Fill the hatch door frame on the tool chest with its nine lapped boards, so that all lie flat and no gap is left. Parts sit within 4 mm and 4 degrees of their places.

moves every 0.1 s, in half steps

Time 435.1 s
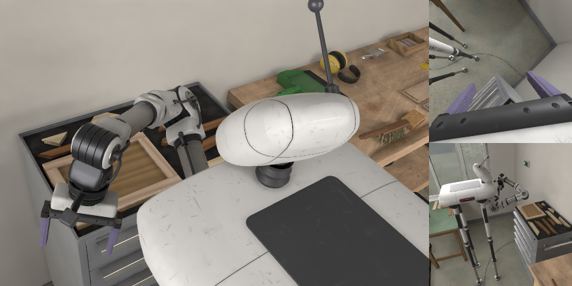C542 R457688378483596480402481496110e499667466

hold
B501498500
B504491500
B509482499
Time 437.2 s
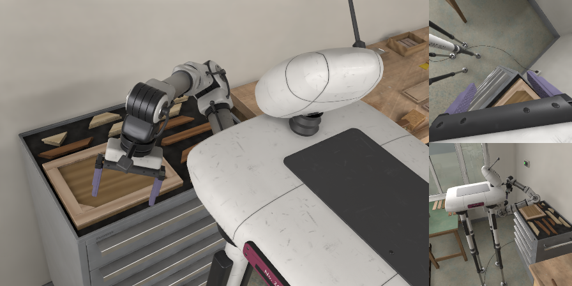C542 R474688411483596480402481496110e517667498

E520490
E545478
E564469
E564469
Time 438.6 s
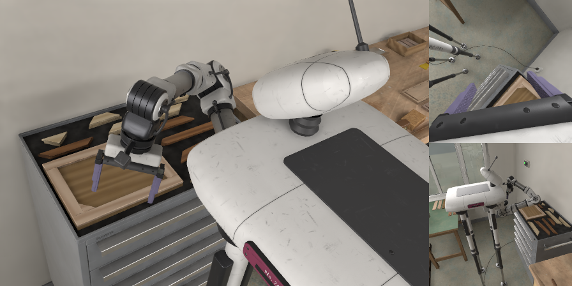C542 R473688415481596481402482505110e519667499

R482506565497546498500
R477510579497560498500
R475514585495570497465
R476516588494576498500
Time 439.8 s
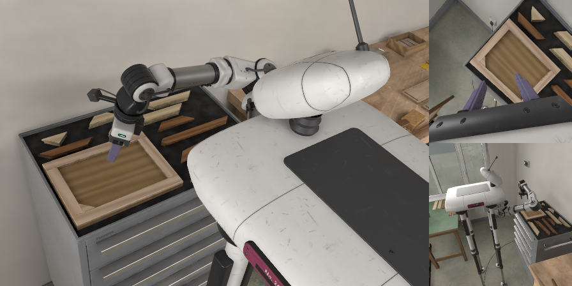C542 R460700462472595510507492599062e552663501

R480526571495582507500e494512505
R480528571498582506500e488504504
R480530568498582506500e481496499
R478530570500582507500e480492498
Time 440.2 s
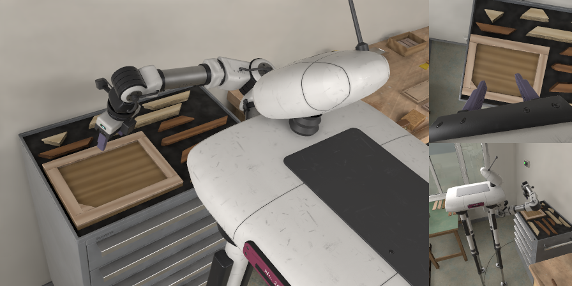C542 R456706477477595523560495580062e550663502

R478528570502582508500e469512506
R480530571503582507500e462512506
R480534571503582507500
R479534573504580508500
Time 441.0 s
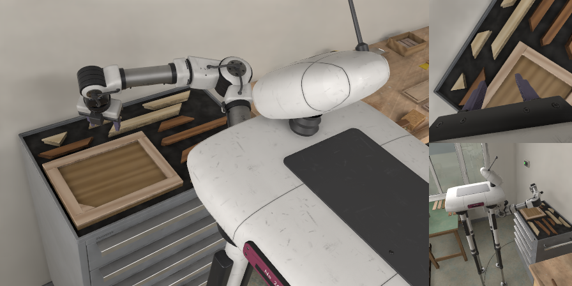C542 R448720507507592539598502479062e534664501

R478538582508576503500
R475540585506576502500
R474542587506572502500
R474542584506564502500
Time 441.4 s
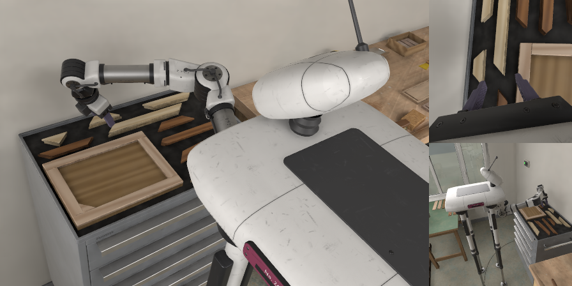C542 R444728524525590534574504433062e520669500

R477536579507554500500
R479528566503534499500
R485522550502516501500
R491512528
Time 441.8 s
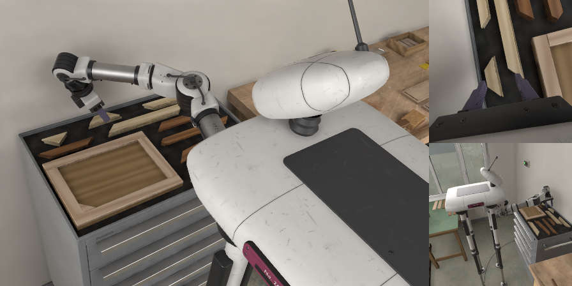C542 R440733537533590530558506419062e509676498

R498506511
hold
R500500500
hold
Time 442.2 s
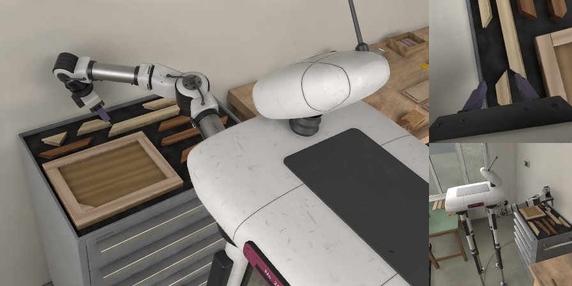C542 R440734537532590530558506419062e508677498

hold
hold
R488508492497502498479
R476516486495504497500
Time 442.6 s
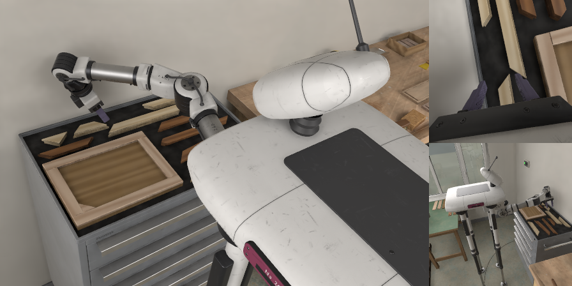C542 R439735536533590529558505418062e507677497

R466524479493506495500
R464524478495508497500
R469522481494506498500
R479516488497504498500
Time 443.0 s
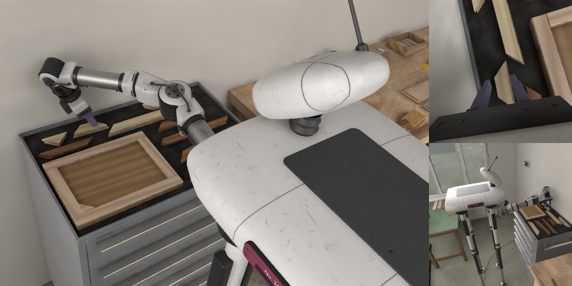C542 R432739533536590523554500416041e498682493

R490516493498502499500
R495520497
R500518500
R502512501
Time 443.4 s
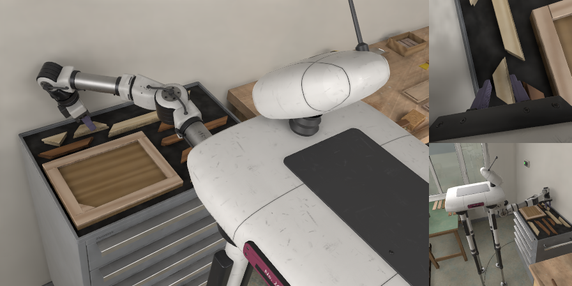C542 R431742532537590523553500415041e496684492

R502506501
hold
hold
R500500500500500500460
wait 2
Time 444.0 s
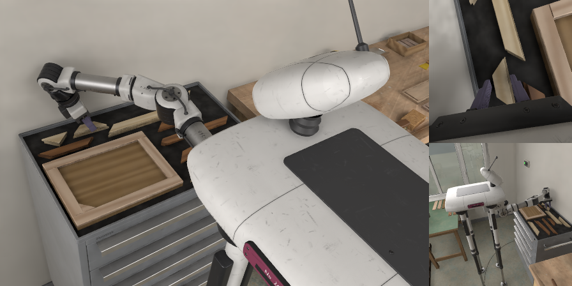C542 R432743532537590523553500415041e496684492

hold
hold
hold
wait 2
R500488500
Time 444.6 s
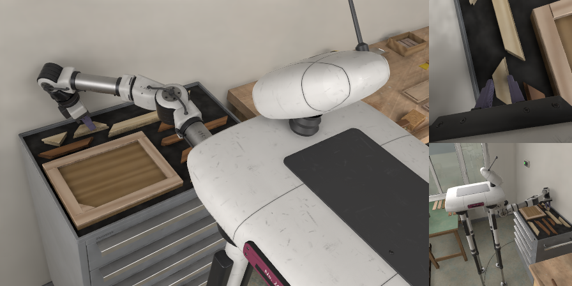C542 R432743532537590523553500415030e496684492

R500472500
R502452497
R505446493
R505462493
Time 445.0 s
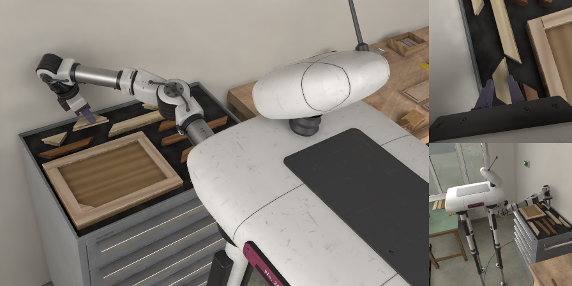C542 R432734531537590523553500415030e497680492

R502484497
hold
hold
R498500499
R499500497500498500500
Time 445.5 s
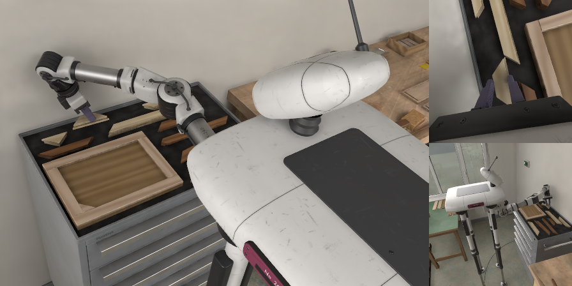C542 R432733531537590523553500415030e497679492

R502496487500492500500
R504492473500482500500
R508486452500466500500
R513484436500450500500
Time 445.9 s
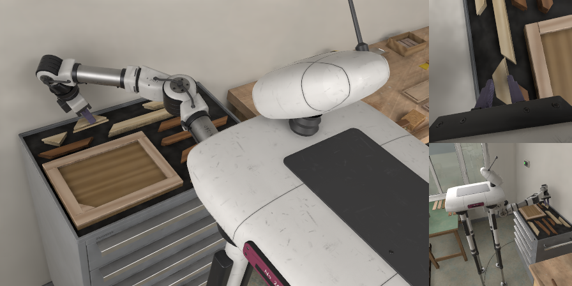C542 R433732526534590528564500423030e502676494

R513484421500434500500
R513486414498422499500
R512488411498414499500
R511490413498412499500
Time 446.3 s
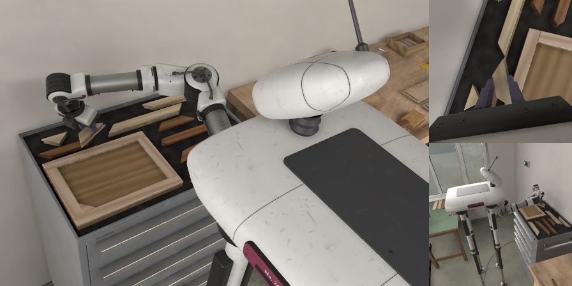C542 R435729509515590541594500465030e515669498

R512492416501412498500
R512496416501410498500
R510498415500410500500
R510498415498410499500
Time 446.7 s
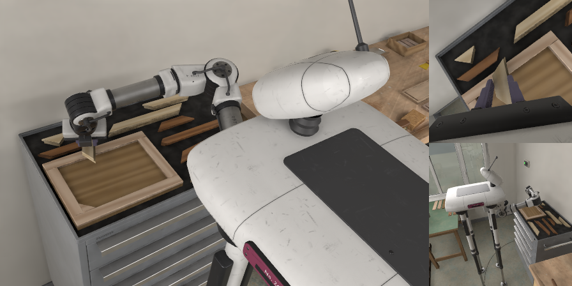C542 R437728492489589543596500526030e526666500

R511500413498410499500
R512504411498410499500
R515506408500412500500
R517508405500416500500
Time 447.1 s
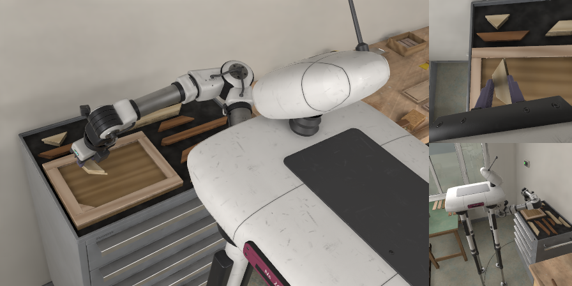C542 R440728474466590529563499578030e536668503

R517514405499424502500
R517520412497436501500
R513522429498456499500
R510522446498474499500
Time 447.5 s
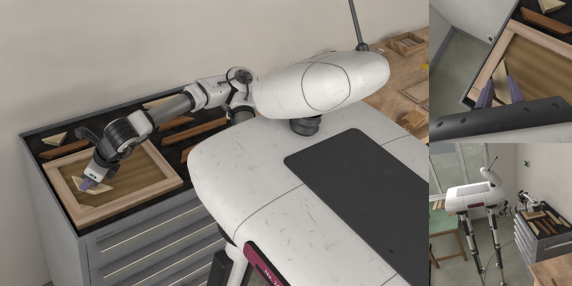C542 R443731458457589512525499597030e539674505

R506516470
hold
R500500500500500500500
hold
hold
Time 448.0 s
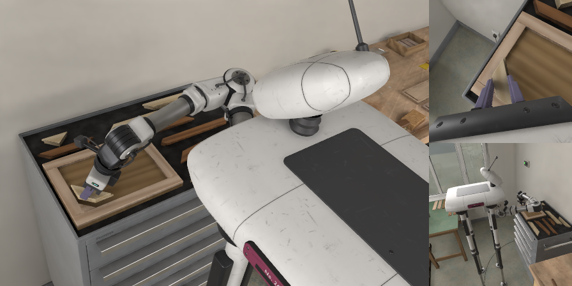C542 R443733452456590508517500598030e538675505

R501512503
R501524503501502498500
R502528501
R500522500
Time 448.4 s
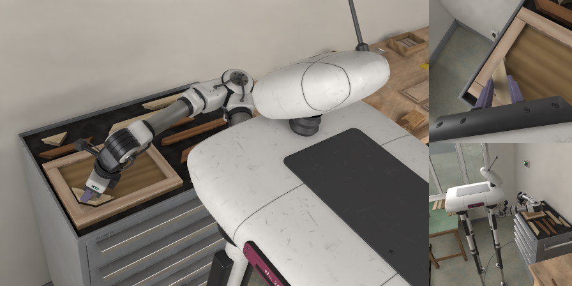C542 R444737453457590509518499598030e537676505

R501516498
R499510497
R499506494
R499502494
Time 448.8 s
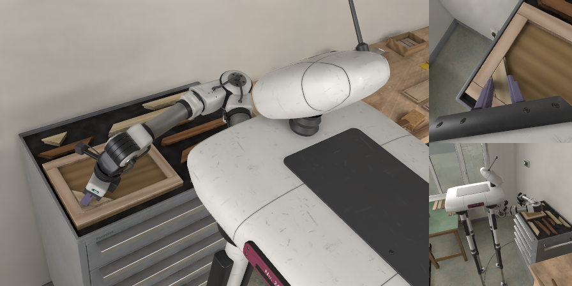C542 R443739452457590509518499598030e536677505

R499502494
hold
hold
R501502498500500500514
R501502498500500500508
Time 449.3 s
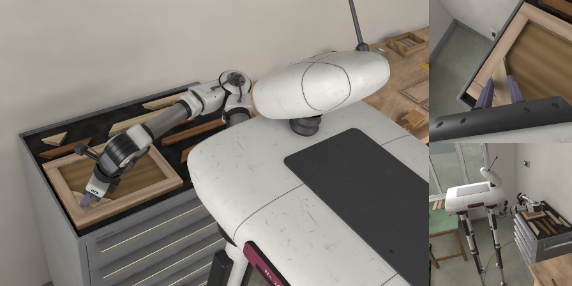C542 R443739452457590509518499598030e536677505

hold
R500502500
hold
hold
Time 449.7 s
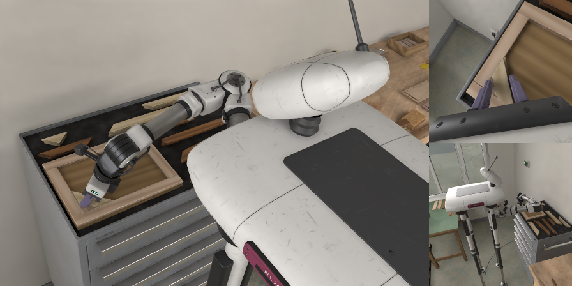C542 R443739452457590509518499598038e536677505

hold
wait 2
R500488500
R497472505500498500500
R486458527500490500500
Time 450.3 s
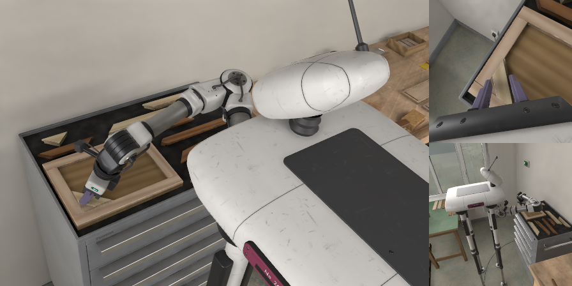C542 R443736453457590509517499598038e536676505

R474456552500480500497
R460464579499468502507
R453476594499456502500
R448488600500450500500
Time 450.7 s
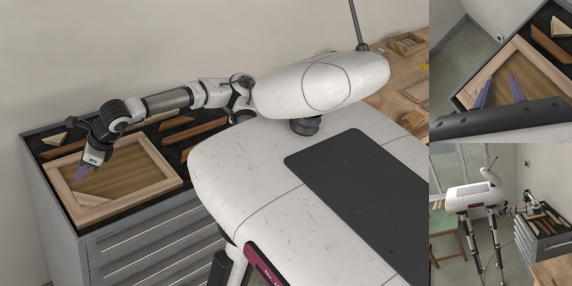C542 R436730466456590499497499600035e543679506

R448498600500446500500
R448506600500446500500
R450508601500446500500
R453510594500452500500
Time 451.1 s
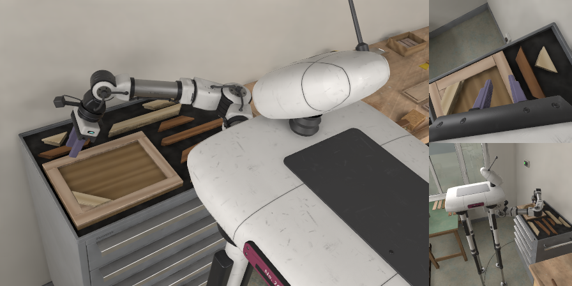C542 R425730489461590481457500590035e538688507

R457512584500462500500
R466512567502476501500
R475508551502486501500
R486504527502494501500
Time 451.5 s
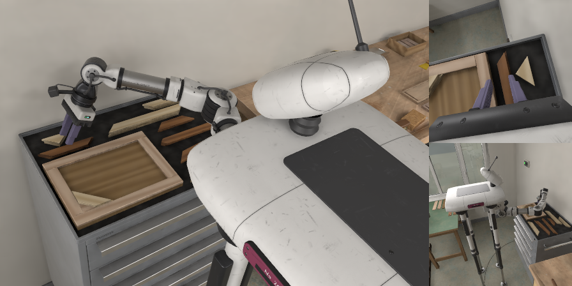C542 R419733502464590475443501582035e529693506

hold
hold
R500500500
hold
R499512502
